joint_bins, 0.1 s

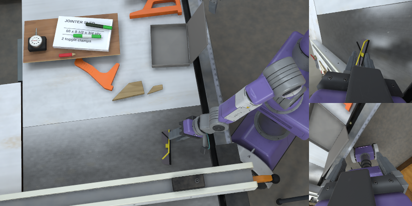R joints -32 30 2 85 -18 77 39, 429 12 203, 0 0 -100, 0 -100 0, 94. L joints 79 -2 17 138 -35 -15 -80, 263 524 55, 51 42 -75, -58 -48 -66, 26. Torso joints 170. Camera -9 953 1588, 25 -29 -92, -79 -61 -2

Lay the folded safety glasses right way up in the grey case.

128 128 128 128 128 128 128 255 126 135 128 125 146 126 111 71 128
